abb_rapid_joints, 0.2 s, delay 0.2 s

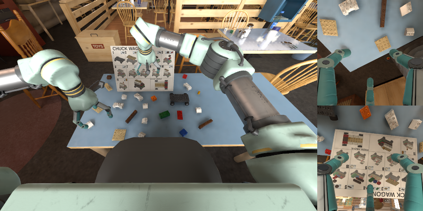R joints 95 0 -86 66 -143 99 150, 660 64 936, 48 3 -88, 34 92 22, 112, tips 0 -64 147, 55 32 147, -55 32 147. L joints 96 63 -89 133 -121 114 -57, 359 279 881, 0 0 -100, 0 -100 0, 102, tips 0 59 147, 51 -29 147, -51 -29 147. Torso joints 255. Base. Head 0 52. Camera 101 2 1284, 62 0 -79, 0 -100 0
T_ROB_R: MoveAbsJ [95.3,-0.1,-86.0,66.1,-143.0,98.9,149.8], vmax, fine, tool0;
T_ROB_R: g_MoveTo 111.5;
T_ROB_R: Set_thumb [0.0,-64.1,146.8];
T_ROB_R: Set_index [55.0,31.9,146.8];
T_ROB_R: Set_middle [-55.0,31.9,146.9];
T_ROB_L: MoveAbsJ [96.3,62.8,-88.8,132.8,-120.9,113.7,-57.3], vmax, fine, tool0;
T_ROB_L: g_MoveTo 101.9;
T_ROB_L: Set_thumb [0.0,59.1,146.5];
T_ROB_L: Set_index [51.2,-29.2,146.8];
T_ROB_L: Set_middle [-51.2,-29.2,146.8];
Set_torso [255.1];
Set_base [0.0,0.0,0.0];
Set_head [0.0,51.6];

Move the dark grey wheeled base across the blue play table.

T_ROB_R: MoveAbsJ [94.9,11.5,-86.5,77.3,-134.1,103.5,138.0], vmax, fine, tool0;
T_ROB_R: g_MoveTo 104.6;
T_ROB_R: Set_thumb [0.0,-62.0,147.3];
T_ROB_R: Set_index [52.9,30.8,146.9];
T_ROB_R: Set_middle [-53.8,30.9,147.0];
T_ROB_L: MoveAbsJ [96.3,62.9,-88.8,132.8,-120.9,113.7,-57.4], vmax, fine, tool0;
T_ROB_L: Set_thumb [0.0,58.5,146.9];
T_ROB_L: Set_index [50.5,-29.6,146.0];
T_ROB_L: Set_middle [-50.5,-29.6,146.0];
Set_base [-0.2,0.0,0.0];
Set_head [0.1,51.6];
